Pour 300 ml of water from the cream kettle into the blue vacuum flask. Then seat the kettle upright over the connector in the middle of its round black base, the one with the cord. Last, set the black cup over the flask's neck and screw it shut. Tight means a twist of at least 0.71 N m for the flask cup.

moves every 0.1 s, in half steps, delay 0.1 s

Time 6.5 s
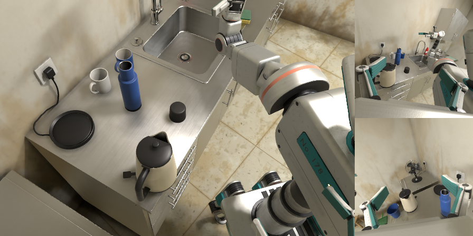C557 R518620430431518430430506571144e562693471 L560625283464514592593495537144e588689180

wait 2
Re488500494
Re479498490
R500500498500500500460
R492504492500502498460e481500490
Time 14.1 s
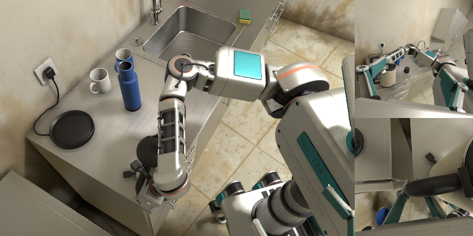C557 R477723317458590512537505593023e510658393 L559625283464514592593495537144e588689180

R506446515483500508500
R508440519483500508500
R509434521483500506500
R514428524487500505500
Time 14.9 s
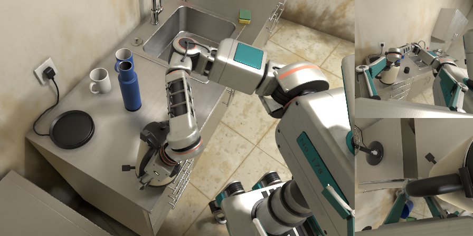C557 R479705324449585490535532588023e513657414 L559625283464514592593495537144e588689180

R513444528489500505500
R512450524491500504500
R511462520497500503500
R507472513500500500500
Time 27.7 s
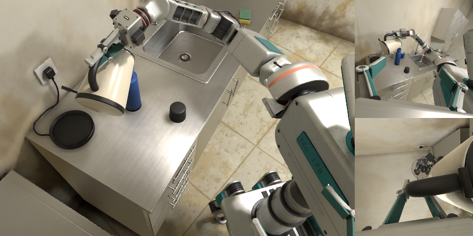C557 R447640386436522426504597525023e552670469 L559625283464514592593495537144e588689180

R503488505496500501500
R503490503
hold
hold
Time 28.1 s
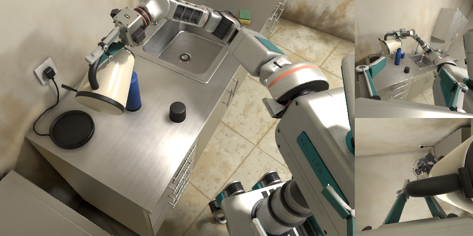C557 R448639387436520426504597523023e553670469 L559625283464514592593495537144e588689180

hold
hold
hold
hold
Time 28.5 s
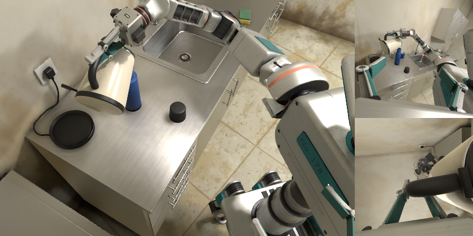C557 R448639387436520426504597523023e553670469 L559625283464514592593495537144e588689180

hold
hold
R504494499498500500500
hold
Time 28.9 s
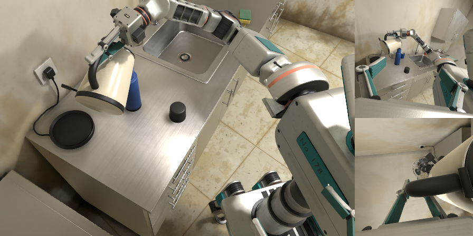C557 R448639387436520426504597523023e553670469 L559625283464514592593495537144e588689180

hold
hold
hold
hold
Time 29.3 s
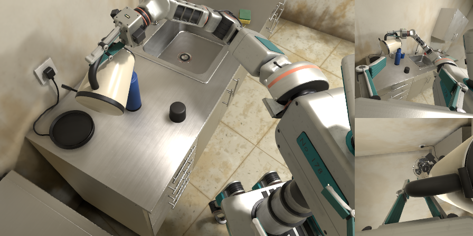C557 R448639387436520426504597522023e553670469 L559625283464514592593495537144e588689180

hold
hold
hold
hold
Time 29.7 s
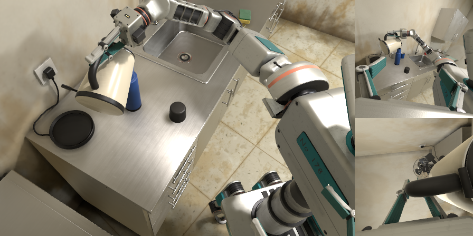C557 R448639387436520426504597522023e553670469 L559625283464514592593495537144e588689180

hold
hold
hold
hold
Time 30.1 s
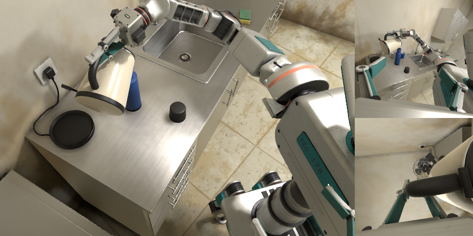C557 R448639387436520426504597522023e553670469 L559625283464514592593495537144e588689180

hold
hold
hold
hold
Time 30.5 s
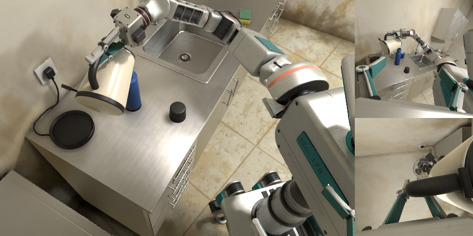C557 R448639387436520426504597522023e553670469 L559625283464514592593495537144e588689180

hold
hold
hold
hold
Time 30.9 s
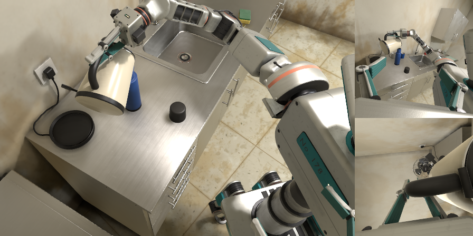C557 R448639387436520426504597522023e553670469 L559625283464514592593495537144e588689180

hold
hold
hold
hold
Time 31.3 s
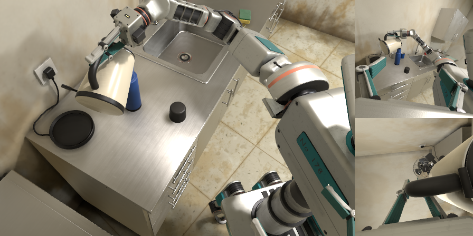C557 R448639387436520426504597522023e553670469 L559625283464514592593495537144e588689180

hold
hold
hold
hold
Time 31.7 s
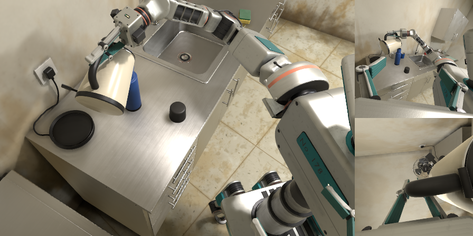C557 R448639387436520426504597522023e553670469 L559625283464514592593495537144e588689180

hold
hold
hold
hold
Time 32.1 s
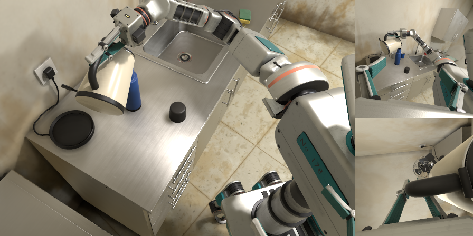C557 R448639387436520426504597522023e553670469 L559625283464514592593495537144e588689180

R502492502
R503492503
R503490505498500500500
R505490505496500501500
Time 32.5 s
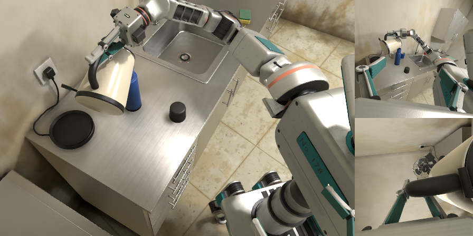C557 R448639387436520426504597522023e553670469 L559625283464514592593495537144e588689180

hold
R505490505
R505490505498500500500
R503488505497500503500
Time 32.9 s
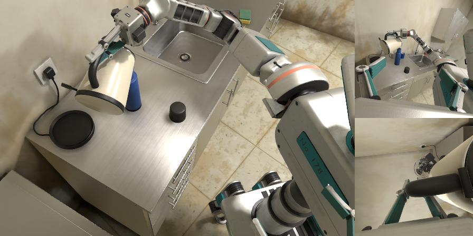C557 R448638388436519425504598521023e554670470 L559625283464514592593495537144e588689180

R503490503
R503492503498500500500
R505490503498500500500
R505490503496500501500
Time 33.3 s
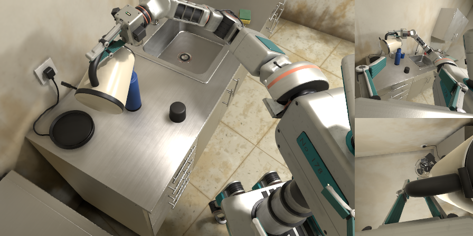C557 R448637389436517425503598519023e554670470 L559625283464514592593495537144e588689180

R505492505496500501500
R505492505496500501500
R503490505
hold
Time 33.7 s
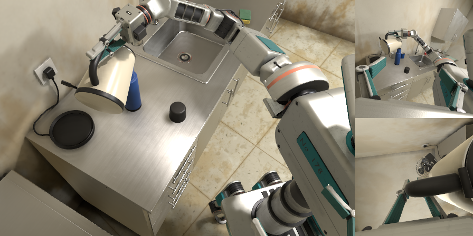C557 R448637389436515425503598517023e555670471 L559625283464514592593495537144e588689180

R503490503496500501500
R505490503
R505490505
R505492505498502500500
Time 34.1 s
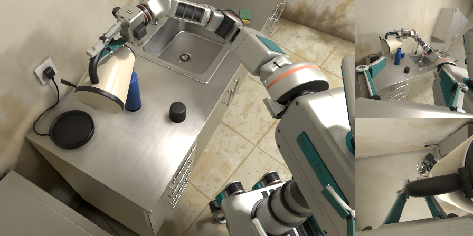C557 R448636390436513424502599515023e556670471 L559625283464514592593495537144e588689180

R503490505497502503500
R503490503
R503492505496500501500
R505488505
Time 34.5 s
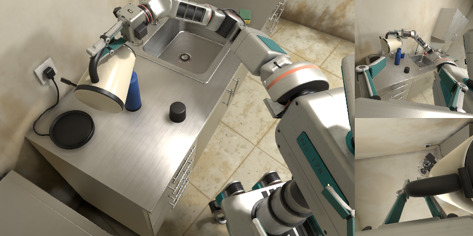C557 R449636391435512425502599514023e557670472 L559625283464514592593495537144e588689180

R505488503496500501500
R505490503496500501500
R503492503
R503492505496500501500
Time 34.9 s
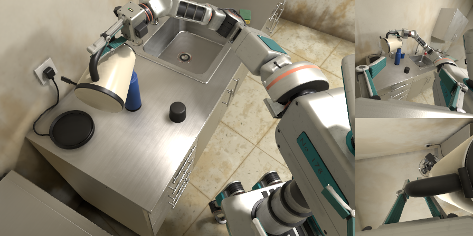C557 R449635392435511425502599512022e558670472 L559625283464514592593495537144e588689180

hold
hold
hold
hold
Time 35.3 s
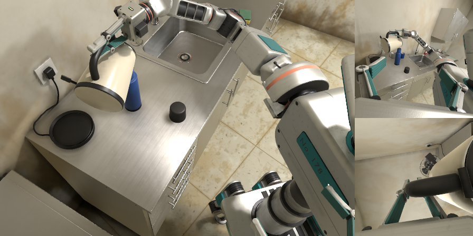C557 R449635392435510424502599511022e558670472 L559625283464514592593495537144e588689180

hold
R502494502498500502500
R502492502497500503500
R503490503
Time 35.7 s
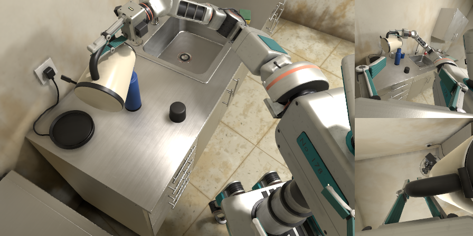C557 R449635392435509424501599511022e558670472 L559625283464514592593495537144e588689180

R505490503496500501500
R505490505496500501500
R503490503
R503492503496500501500
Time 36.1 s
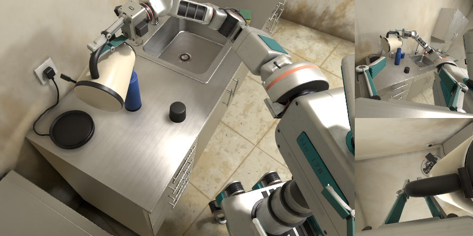C557 R449634393435507424500600509022e559670473 L559625283464514592593495537144e588689180

R503490503496500501500
R505490503
R505490505496500501500
R503490505496500501500
